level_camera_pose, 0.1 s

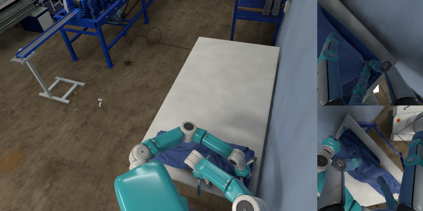R 107 1108 529, 24 96 15, -89 16 43, 45, tips 0 -29 123, 93 0 111, 0 29 123, -96 0 109. L 360 1334 612, 35 93 -11, 85 -36 -38, 0, tips 0 7 124, 78 0 121, 0 -4 127, -78 0 120. Base. Camera 1425, -8 74 67, 99 11 0
R527777382524596515411516543045t500500500i500500500m500500500r500500500 L590834403535593489585464462000t500500500i500500500m500500500r500500500 B500500500

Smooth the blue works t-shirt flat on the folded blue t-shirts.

Ri503500497m500501499r501500500 L590834402535593489585464462032t500518499i513500492m500479496r483500489
